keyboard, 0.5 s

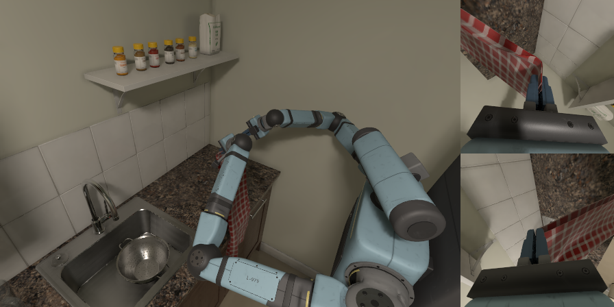R 106 548 1024, -63 67 40, 56 74 -36, 3. L 7 550 876, -34 61 72, -56 -74 36, 3. Camera 1921, 3 54 84, 100 -6 0

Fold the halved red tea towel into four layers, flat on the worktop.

R> a72 r6 w49 i1 j1 x2 L> a73 r6 w48 j1 x3
